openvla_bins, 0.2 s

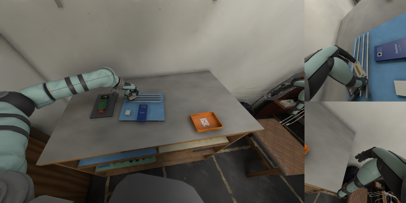R 488 1 376, 2 66 75, 15 -75 65, 81, tips 13 -10 103, 18 89 104, 3 90 105. L -117 -29 611, 2 66 75, -82 44 -36, 28, tips 13 -11 104, 13 -67 105, 5 -37 56. Base. Head 8 41. Camera 510, -2 -66 -75

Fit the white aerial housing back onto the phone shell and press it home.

127 128 128 128 128 128 255 128 128 128 128 128 128 128 128 128 93 136 123 129 144 145 43 128 128 128 128 128 128 128 128 128 128 128 128 128 128
